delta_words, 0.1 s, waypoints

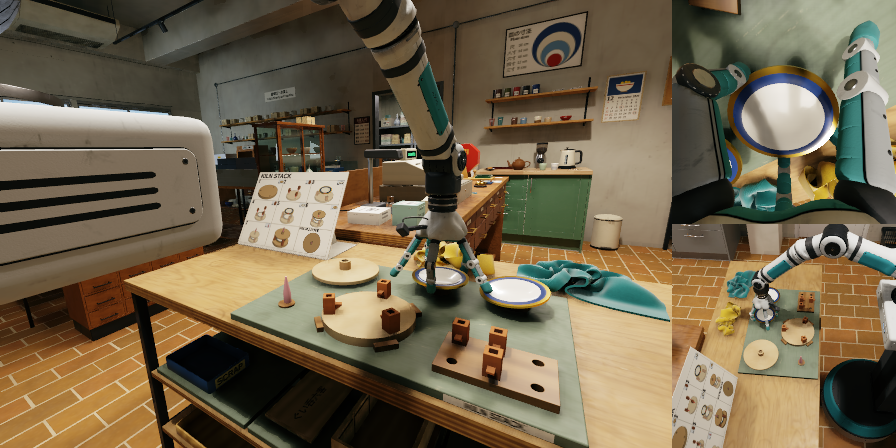R 221 273 649, 0 100 0, 55 0 84, 111, tips 0 -66 147, 96 -32 143, 37 50 146, -36 50 147, -100 -33 140. Base. Camera 325, -1 22 98, 100 4 0

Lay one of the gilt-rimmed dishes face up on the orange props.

R up 2 ccw 1 close 14t500515499i505499496m492490499r508489499l500500500 B500500500
